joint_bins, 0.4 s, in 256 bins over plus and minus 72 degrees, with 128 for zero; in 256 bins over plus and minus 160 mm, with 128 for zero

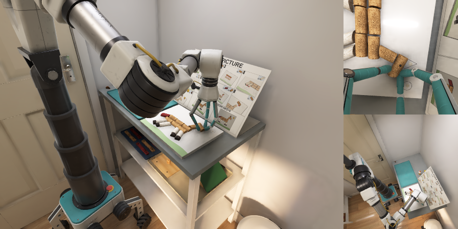R joints 0 57 -19 110 52 -86 61, 409 -452 28, 0 -1 -100, 83 -56 1, 12, tips 0 -28 199, 4 1 199, -4 1 200. Torso joints 544. Base. Camera -180 -805 532, 61 57 -55, 68 -73 0

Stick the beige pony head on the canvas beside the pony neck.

128 128 128 128 128 128 128 29 128 114 130 140 135 133 116 135 132 128 128 128 128
